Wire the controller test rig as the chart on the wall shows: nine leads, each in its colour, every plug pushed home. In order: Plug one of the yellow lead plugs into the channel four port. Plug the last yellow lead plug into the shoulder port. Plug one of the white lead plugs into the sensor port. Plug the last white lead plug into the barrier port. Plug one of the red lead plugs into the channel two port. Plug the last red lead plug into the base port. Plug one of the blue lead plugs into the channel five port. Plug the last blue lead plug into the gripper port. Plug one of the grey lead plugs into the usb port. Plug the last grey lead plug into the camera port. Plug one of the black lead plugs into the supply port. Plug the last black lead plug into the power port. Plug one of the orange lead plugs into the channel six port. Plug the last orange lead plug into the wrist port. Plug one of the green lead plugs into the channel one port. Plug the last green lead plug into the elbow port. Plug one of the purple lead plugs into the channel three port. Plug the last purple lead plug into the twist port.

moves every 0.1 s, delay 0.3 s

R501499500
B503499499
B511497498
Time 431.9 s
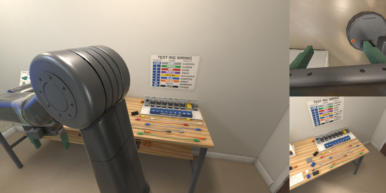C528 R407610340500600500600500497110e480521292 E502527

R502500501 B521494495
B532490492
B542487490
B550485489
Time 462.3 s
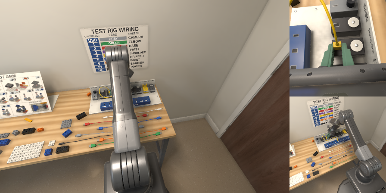C544 R430679436433573487481500598016e471570376 E488544

R501499498500500499509
hold
hold
hold
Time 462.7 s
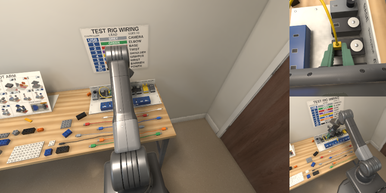C545 R430679436433573487481500598016e471570376 E488544

hold
R500499499
hold
hold
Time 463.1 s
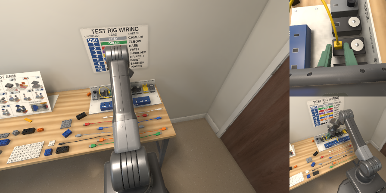C545 R431679436433573487481500598025e471570376 E488544

R499485499
R499469499
R500452499
R504444499500500499495
R513445496501500494500
R525454491502500489500
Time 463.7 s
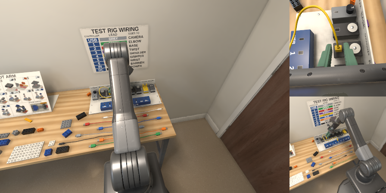C545 R430667436433573487481500598025e472562371 E488544

R541474486503500481505
R554495484504500475500
R558505483505499472500
R558507482506499471500
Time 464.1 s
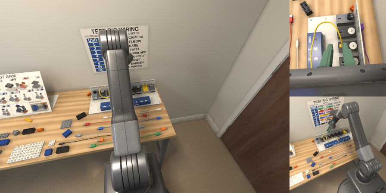C544 R441648433446583490481500598020e474547361 E488544

R559508480506500470500
R561508478506500470500
R563508478505500471500
R563507479505500471500
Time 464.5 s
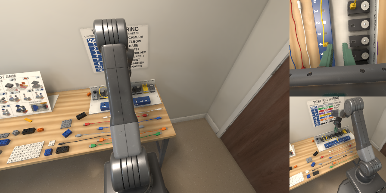C544 R463650426478598496481500598020e475540354 E488544

R563507481506500470500
R561507480506499470500
R560508479506499470500
R559509479506500471500
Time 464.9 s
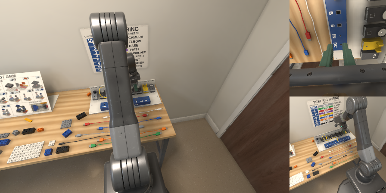C544 R493654417526597505482500598020e476534347 E488544

R557515480506500472500
R553523482505500474500
R541537486504499480500
R527547491503499487500
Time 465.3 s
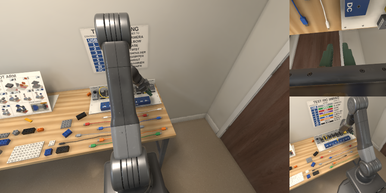C544 R515657410559580511482500598020e478536349 E488544

R513543495
R504530497
R500515498
R500505499500500500500
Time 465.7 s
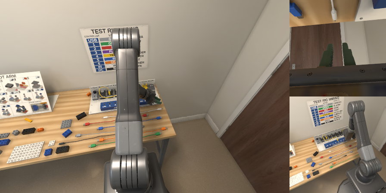C544 R530673405577562515481500598020e484550364 E488544

hold
hold
R498508499
R497517499
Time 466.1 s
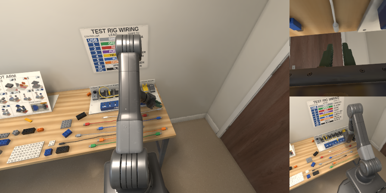C544 R531679404577562515481500598020e486557369 E488544

R497519499
R498515500
R499511499
R500508499
R501505498
